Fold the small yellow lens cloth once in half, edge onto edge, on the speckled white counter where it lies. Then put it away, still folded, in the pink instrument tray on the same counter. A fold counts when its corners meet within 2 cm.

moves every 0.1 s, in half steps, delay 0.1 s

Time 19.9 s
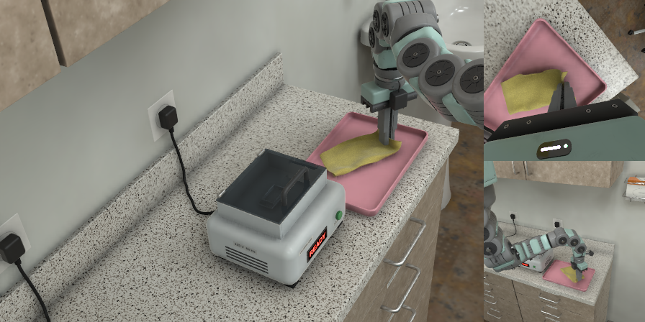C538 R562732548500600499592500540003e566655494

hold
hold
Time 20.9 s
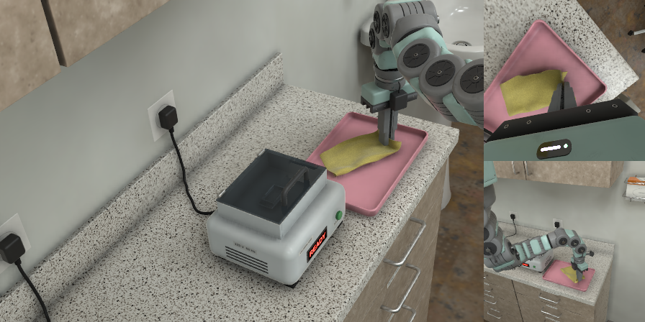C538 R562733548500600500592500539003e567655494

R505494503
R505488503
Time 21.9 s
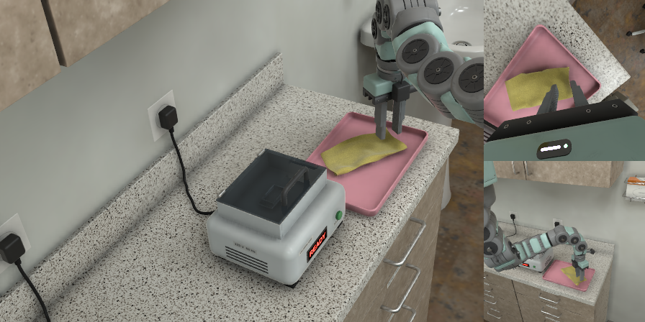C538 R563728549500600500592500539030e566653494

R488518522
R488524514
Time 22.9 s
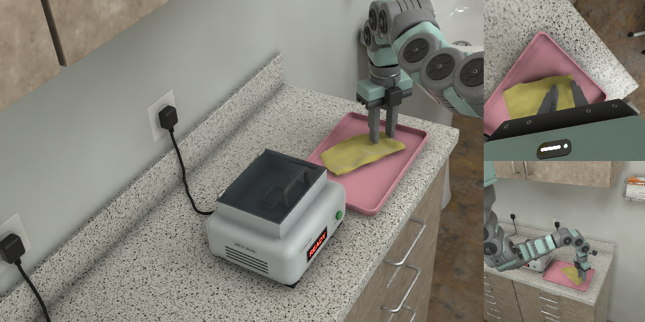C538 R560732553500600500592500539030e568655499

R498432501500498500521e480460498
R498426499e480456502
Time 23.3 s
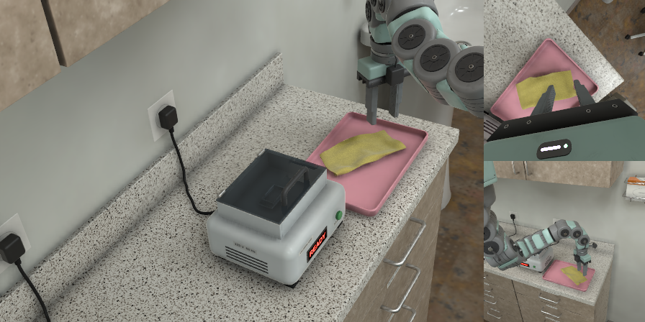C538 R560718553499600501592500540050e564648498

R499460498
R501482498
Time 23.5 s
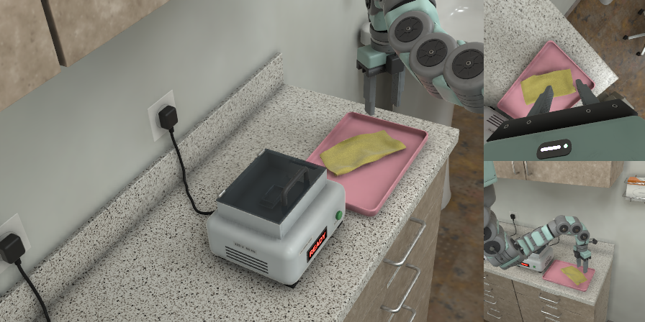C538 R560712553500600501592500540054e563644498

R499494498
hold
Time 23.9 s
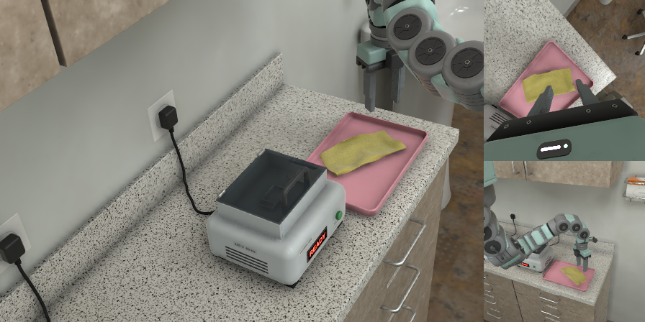C538 R560711553500600500592500540054e562643499

hold
hold
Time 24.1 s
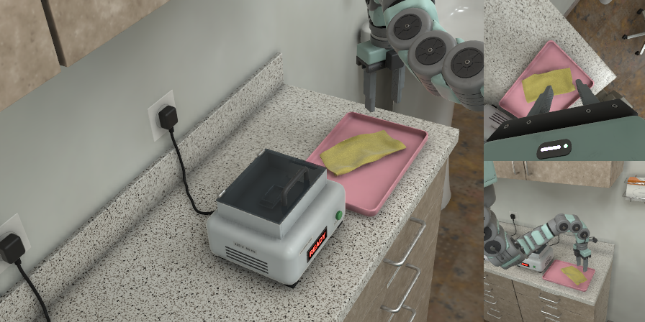C538 R560711553500600500592500540054e562643499

hold
hold
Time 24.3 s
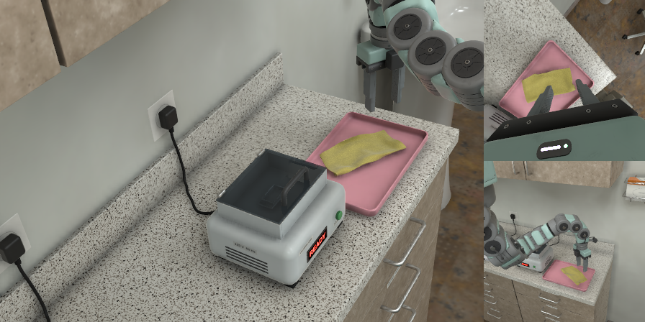C538 R560711553500600500592500540054e562643499

hold
hold
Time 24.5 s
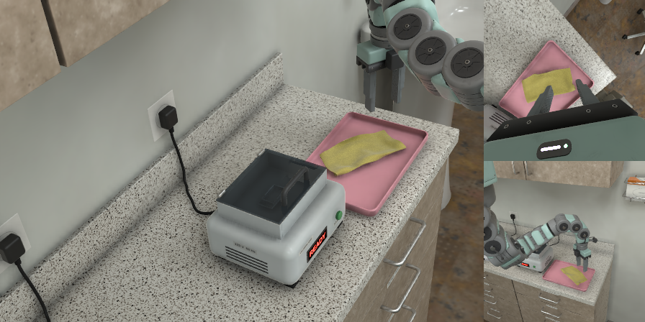C538 R560711553500600500592500540054e562643499

hold
hold
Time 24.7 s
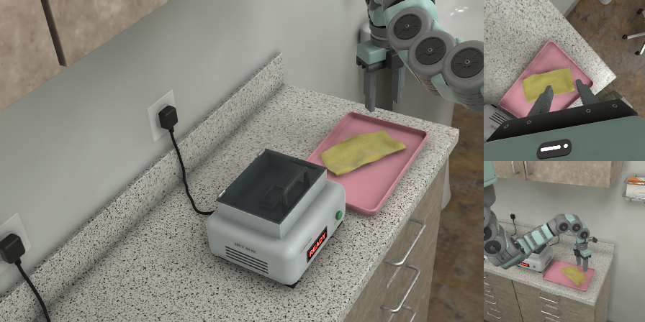C538 R560711553500600500592500540054e562643499

hold
hold
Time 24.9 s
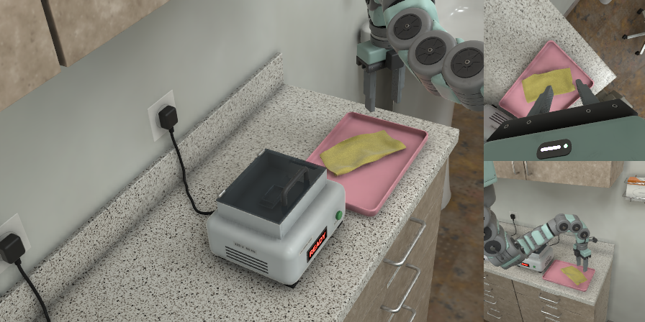C538 R560711553500600500592500540054e562643499

hold
hold
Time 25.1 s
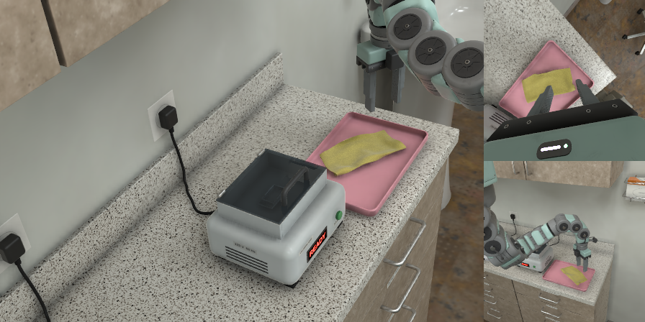C538 R560711553500600500592500540054e562643499

done
